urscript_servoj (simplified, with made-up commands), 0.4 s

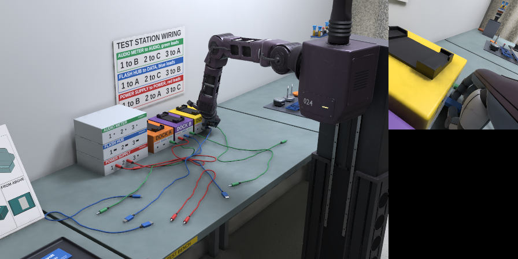R joints 2 93 -93 80 60 -37 -163, -16 -665 866, 6 -37 -93, -95 -29 6, 1, tips 11 29 90, 15 48 93, 5 37 53, -8 36 47, -18 35 43. Torso joints 771. Base. Camera 1267 839 1642, -59 -72 -37, -78 63 1
servoj([0.0398, 1.6179, -1.6266, 1.3906, 1.0403, -0.6450, -2.8523])
rq_move(251)
set_thumb([0.011, 0.029, 0.090])
set_index([0.015, 0.048, 0.093])
set_middle([0.005, 0.037, 0.053])
set_ring([-0.008, 0.036, 0.047])
set_little([-0.018, 0.035, 0.043])
set_torso([0.771])
set_base([0.000, 0.000, 0.0000])

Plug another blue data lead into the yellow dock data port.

servoj([0.0335, 1.6276, -1.6318, 1.4251, 0.9992, -0.6465, -2.8028])
rq_move(255)
set_thumb([0.015, 0.037, 0.086])
set_index([0.018, 0.037, 0.086])
set_ring([-0.009, 0.036, 0.047])
set_little([-0.017, 0.035, 0.043])
set_base([0.000, 0.000, 0.0006])
